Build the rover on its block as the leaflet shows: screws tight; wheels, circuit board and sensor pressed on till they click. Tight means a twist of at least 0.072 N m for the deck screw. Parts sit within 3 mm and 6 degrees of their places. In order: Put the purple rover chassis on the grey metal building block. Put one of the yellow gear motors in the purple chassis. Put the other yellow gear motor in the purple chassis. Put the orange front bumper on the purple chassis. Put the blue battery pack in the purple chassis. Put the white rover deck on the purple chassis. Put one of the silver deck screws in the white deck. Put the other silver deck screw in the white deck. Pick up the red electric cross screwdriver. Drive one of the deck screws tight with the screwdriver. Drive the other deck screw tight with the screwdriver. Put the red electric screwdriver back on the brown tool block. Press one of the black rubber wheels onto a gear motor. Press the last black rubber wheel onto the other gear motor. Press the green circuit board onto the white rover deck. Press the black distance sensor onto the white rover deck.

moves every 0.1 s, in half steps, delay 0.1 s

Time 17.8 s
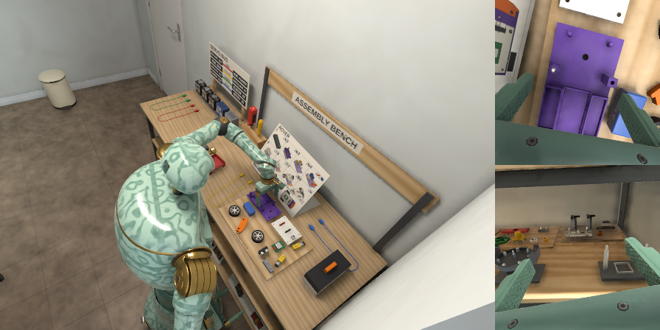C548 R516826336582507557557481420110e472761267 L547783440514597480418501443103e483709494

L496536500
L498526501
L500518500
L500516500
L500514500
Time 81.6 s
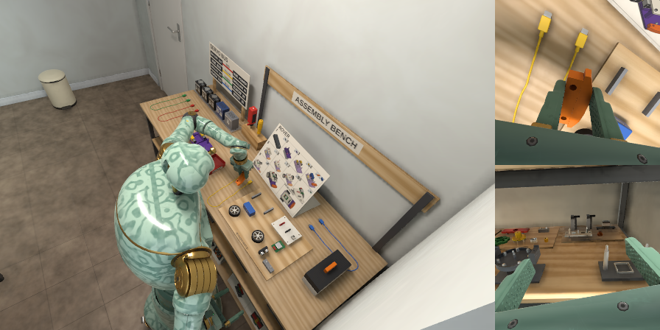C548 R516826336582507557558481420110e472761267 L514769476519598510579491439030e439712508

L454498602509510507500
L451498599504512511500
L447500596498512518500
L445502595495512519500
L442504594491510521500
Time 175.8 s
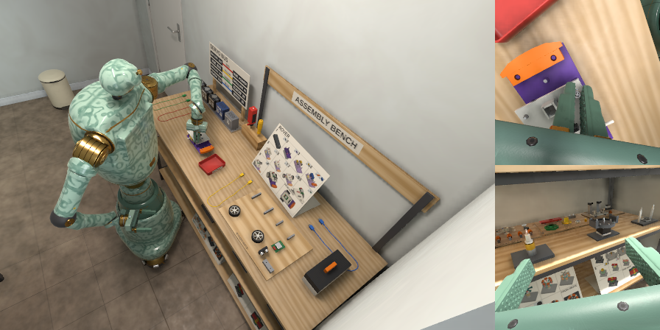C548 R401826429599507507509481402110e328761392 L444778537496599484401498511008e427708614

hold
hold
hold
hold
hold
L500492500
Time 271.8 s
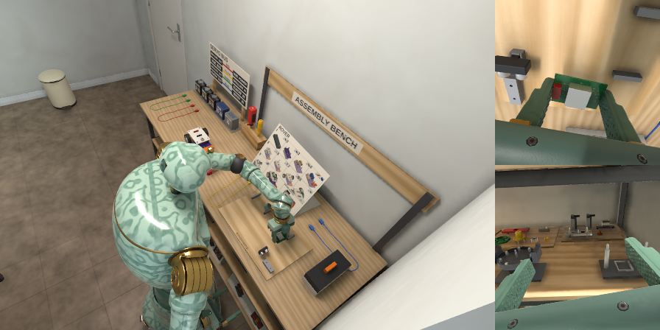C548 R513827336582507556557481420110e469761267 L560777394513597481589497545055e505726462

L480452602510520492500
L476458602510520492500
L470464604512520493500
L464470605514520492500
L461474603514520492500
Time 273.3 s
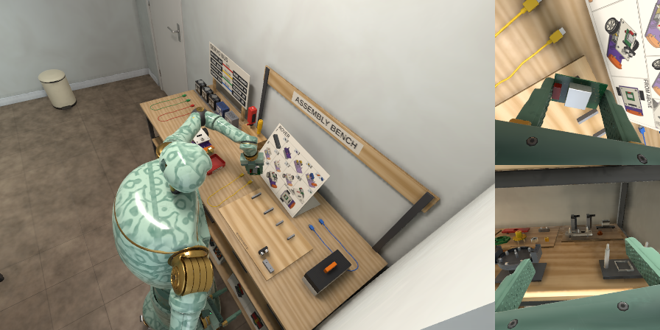C548 R513826336582507556557481420110e469761267 L527759474525596509596477486055e449706509

L437500596513522510500
L436500594511520511500
L436500594507520512500
L435500592506522515500
L437500591504522516500
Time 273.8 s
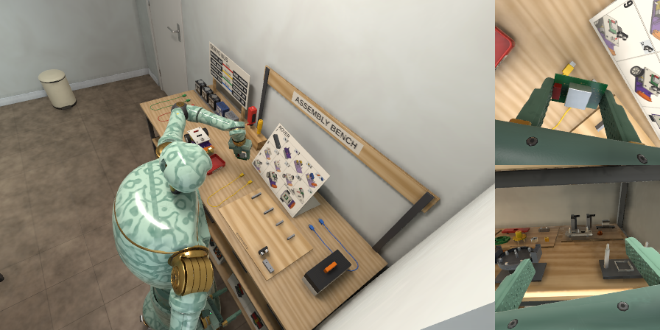C548 R513826336582507556557481420110e469761267 L510760500518597513593488465055e428703509

L436500590500522515500
L434500588496522517500
L431500587494522517500
L429502586492522518500
L427504582490522517500
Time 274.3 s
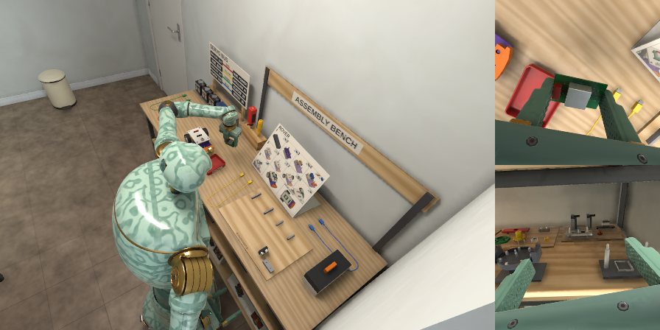C548 R513826336582507556557481420110e469761267 L493760524505600508585500447055e417702507

L426506579487524516500
L423506578487524516500
L420508575487522516500
L415512568486520514500
L409516559485522512500
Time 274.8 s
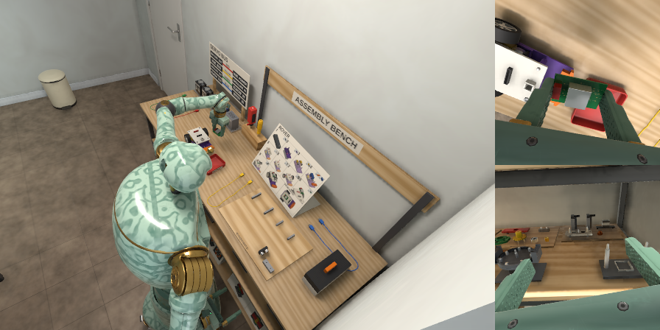C548 R513826336582507556557481420110e469761267 L472762545491600496571503430055e416702507

L406522552485522512500
L412530543488520509500
L424536536492518507500
L449538524495512504500
L477534511499506503500
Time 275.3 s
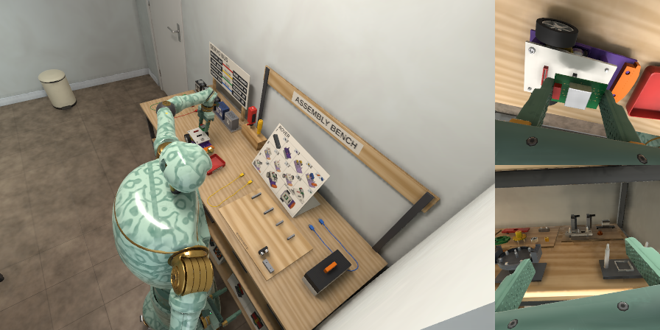C548 R513826336582507556557481420110e469761267 L450770557482597486558499419055e417703507

L493520505
hold
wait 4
L502498499
hold
hold
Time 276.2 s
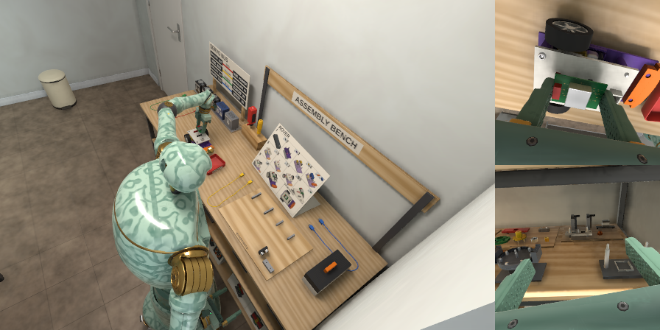C548 R513826336582507556557481420110e469761267 L448773558481597487557500418055e418704507

hold
L487502494500502500500
L472506489501502502500
L475510491
L486514497
L496512500
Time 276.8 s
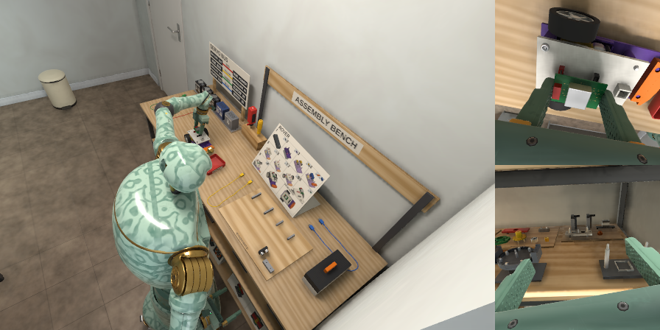C548 R513826336582507556557481420110e469761267 L444775556480597487556500417055e414703506

hold
hold
hold
L499500498
L499504498
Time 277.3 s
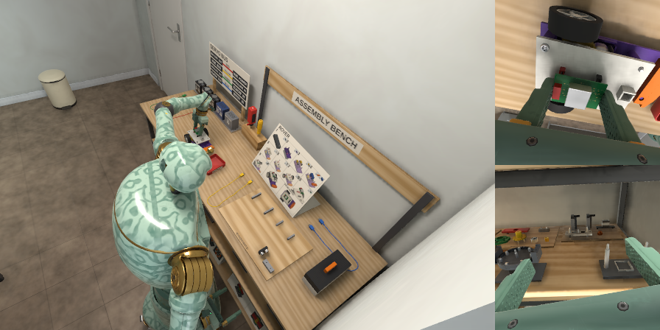C548 R513826336582507556557481420110e469761267 L444776557480597487556500417055e414703506

L499508498501500502500
L500510500
L500510500
L500510500
L500512500
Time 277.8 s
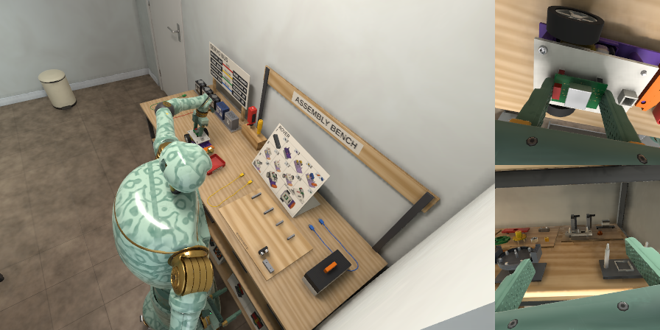C548 R513826336582507556557481420110e469761267 L444779556479597487556501417055e415703507

L500514500
L500516500
L500518500
hold
hold
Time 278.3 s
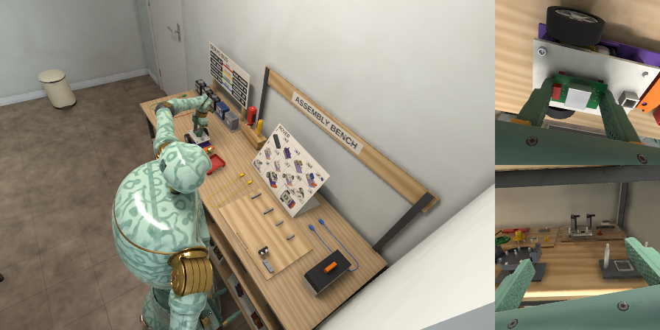C548 R513827336582507556557481420110e469761267 L444779556480597487556501417055e416703507

L500508500
L499500498500500500511
L499498498
hold
hold
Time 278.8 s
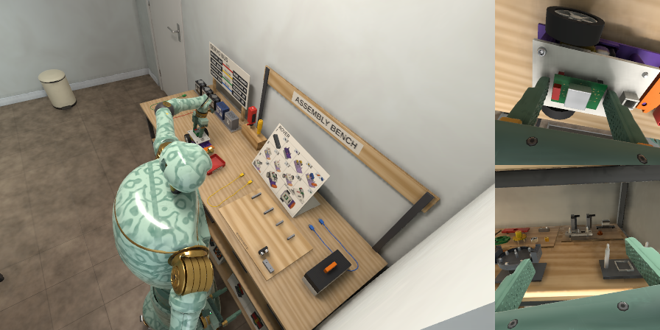C548 R513826336582507556557481420110e469761267 L444779556480597487556501417066e415703506

hold
hold
L503482503
L510462503500502500500
L523442498501506497500
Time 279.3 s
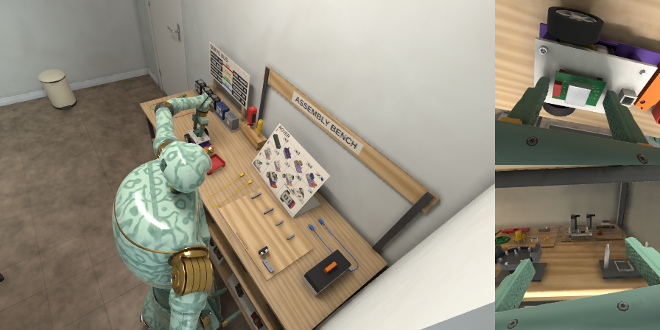C548 R513826336582507556557481420110e469761267 L444775557480597487556501417066e415703506

L539434491502512495500
L562446471503518492500
L581468449505522490500
L587480436508524486500
L584484430509522486494
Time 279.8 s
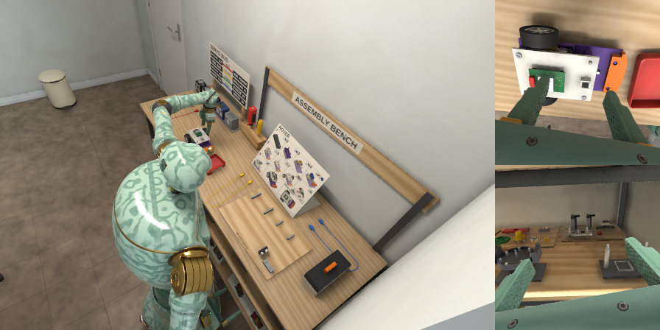C548 R513826336582507556557481420110e469761267 L461763547487599495541501409066e412700505

L580488425511522485500
L579490422511524485500
L575490417512524487500
L571492414512522487500
L569494413511522485500
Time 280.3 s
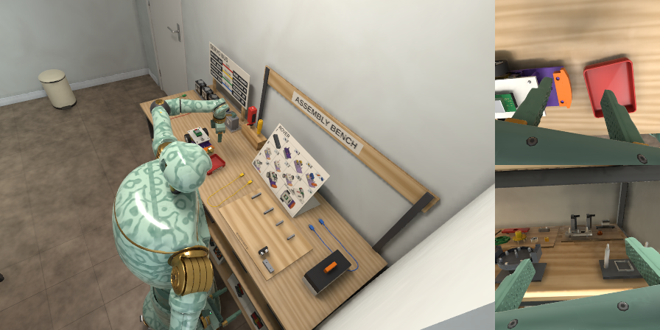C548 R513826336582507556557481420110e469761267 L482760526500600508522508403060e411700505

L565496410509522486500
L563498409508522488500
L562498407506522489500
L559498404505522490500
L556498403505522490500
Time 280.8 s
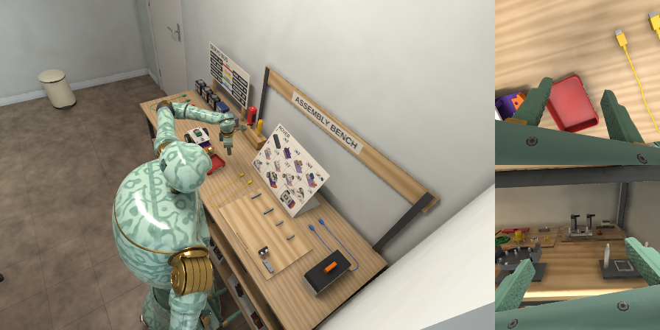C548 R513826336582507556557481420110e469761267 L498759502513598515503515401060e420702508

L556500403503522492500e565512513
L556500401500522494500
L554498402498522494500
L551500400496522495500
L551500400495522498500
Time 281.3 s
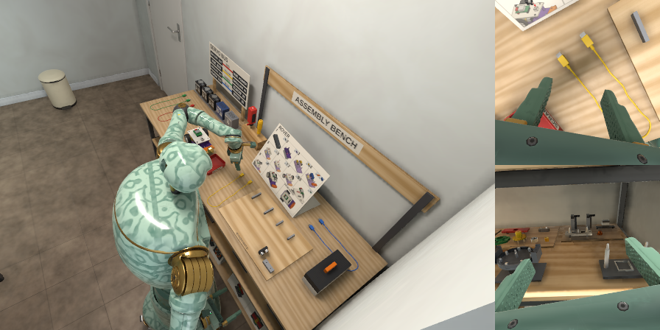C548 R513826336582507556557481420110e469761267 L512759476522597512484516403060e440706509

L553500400493522498500
L553500400491522499500
L550500399492524501500
L548500399492524501500e596506466
L548500397490524502500
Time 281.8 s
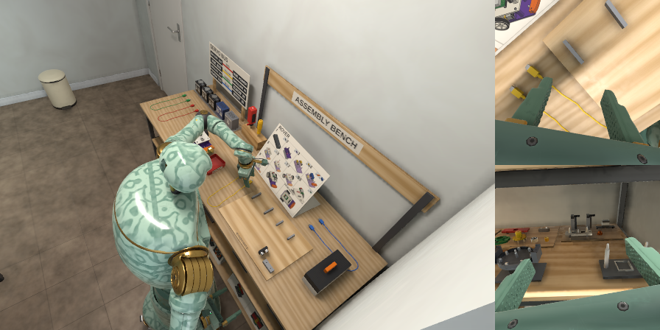C548 R513826336582507556557481420110e469761267 L526759449523597501464510407060e467710503

L546502398490524502500
L543504397491524504500
L541506396493524503500
L541506396493524503500
L536508395494526502500
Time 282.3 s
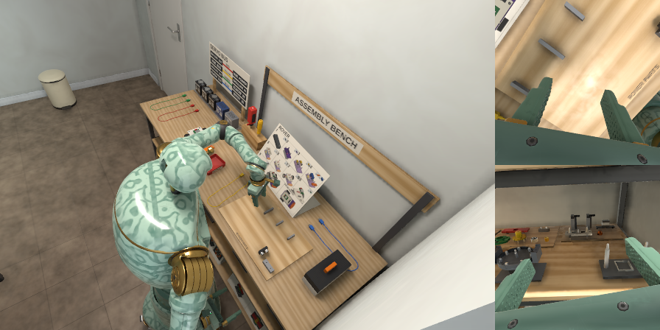C548 R513826336582507556557481420110e469761267 L537761421518598490444502417060e490713488

L532510395494526500500
L525516394494524500500
L516520393496522500500
L508526394497524497500
L501534399499524496500
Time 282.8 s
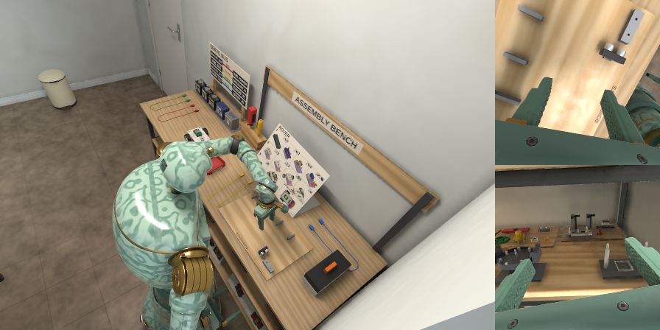C548 R513826336582507556557481420110e469761267 L543765392514598483427499432060e505716468

L498546413499522496500e522536431
L499556432500518496500
L499554460500512496500
L499542486499506496500
L499524498
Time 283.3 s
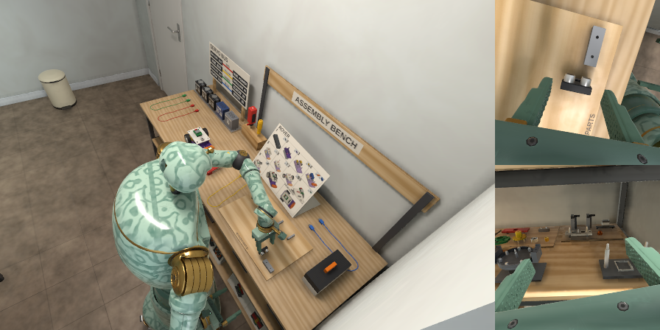C548 R513827336582507556557481420110e469761267 L542778377514597481418501443060e508724455

hold
hold
hold
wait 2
L499500503
hold
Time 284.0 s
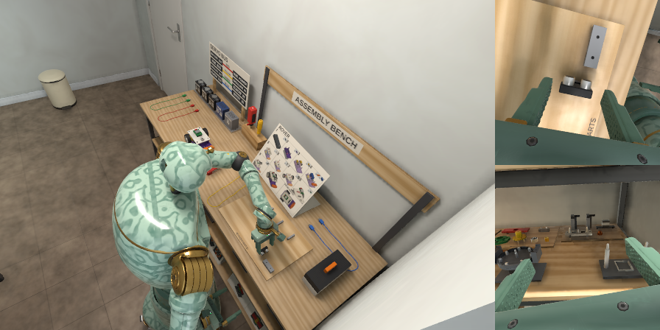C548 R513826336582507556557481420110e469761267 L542779377515597481418501443060e508725455

L498500501
hold
hold
L497516503501500502500
L494530507
L493532505501502502500
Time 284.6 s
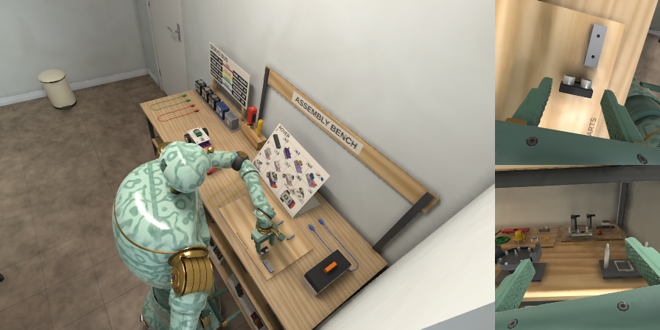C548 R513826336582507556557481420110e469761267 L542781377514597481418500443060e507726456

L496524501
L500518500
L500516500
L500516500
L500514500
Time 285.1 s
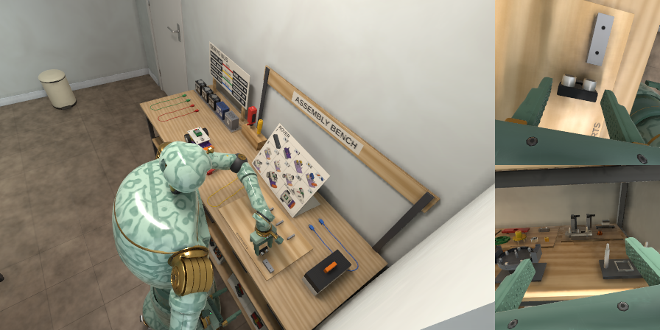C548 R513826336582507556557481420110e469761267 L541787378513597481417500444060e506729455

L500512500
L498508501
L498504501
hold
hold
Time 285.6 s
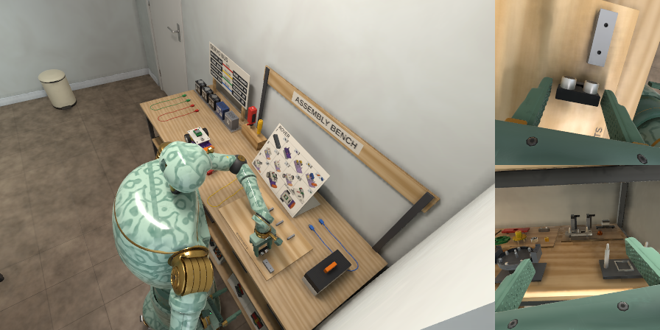C548 R513826336582507556557481420110e469761267 L541790378513597481417500444060e506731455

L500498500500500500474
hold
hold
L500500500
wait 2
L500482500
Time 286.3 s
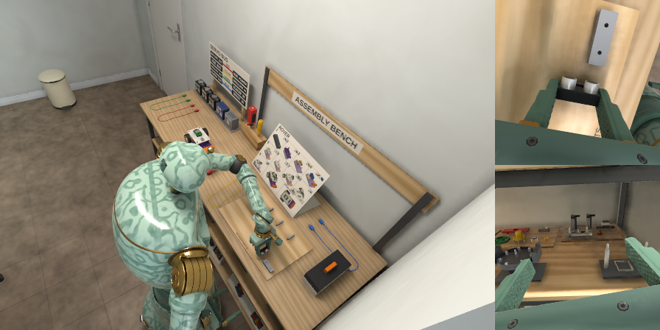C548 R513826336582507556557481420110e469761267 L541790378513597481417500444045e506730455

L500460500
L500436511
L501422525501500497500
L502422553501498497500
L501434579501498497500
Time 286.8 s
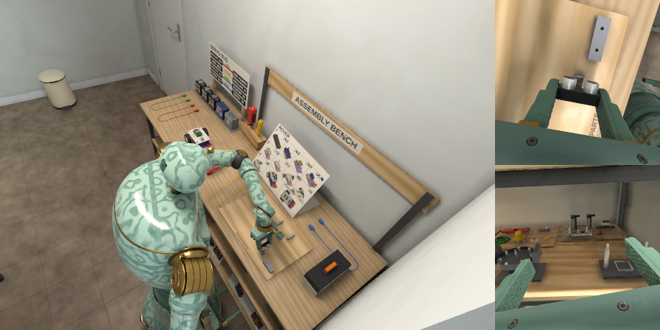C548 R513826336582507556557481420110e469761267 L542776382515597481417502444045e507720462

L499446595502498495500e468468577
L494454599504498494500e460470578
L488458601507498495500e454468578
L483462604509498494500
L477468606510498494500
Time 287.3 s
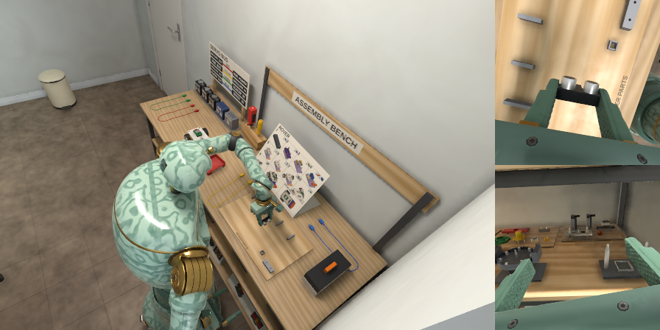C548 R513827336582507556557481420110e469761267 L540762407520597485419508442045e495712482

L471474606510498494500
L467480608511498496500
L465482606512496497500
L462486605514496497500
L457490605514496497500
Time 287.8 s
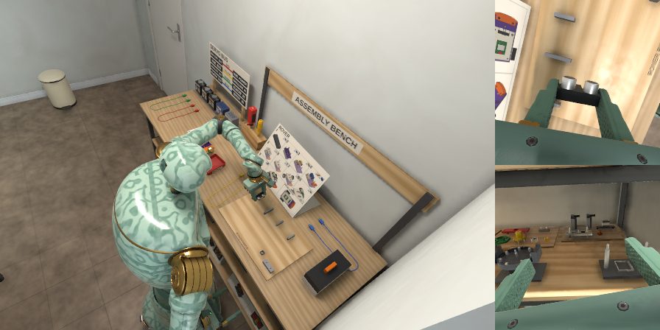C548 R513826336582507556557481420110e469761267 L532756435525597494421517441045e475705500

L453494604514498499500
L453496604513498501500
L450500603512498504500
L450500601512498504500
L448500602510498505500
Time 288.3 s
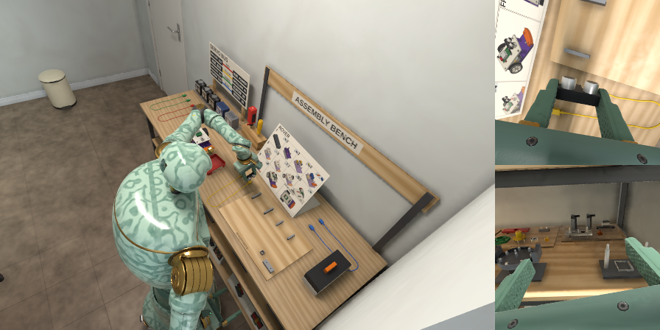C548 R513826336582507556557481420110e469761267 L520755462526596506422524442045e450702509

L448500602509498505500
L447502600507498506500
L446502598505500507500
L446500598500500506500
L447500596498500507500
